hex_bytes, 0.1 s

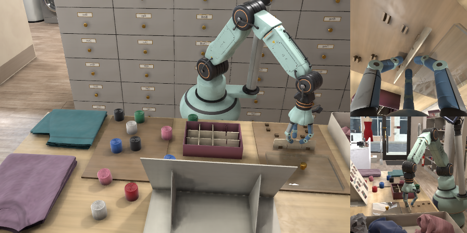R 484 762 1067, 0 100 0, -10 0 -99, 28, tips 0 -22 147, 19 11 146, -19 11 147. Base. Camera 822, 0 52 85, 100 1 0

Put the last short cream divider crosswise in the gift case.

7FC7FE830800800800CC7800800800800800800800800800800800800
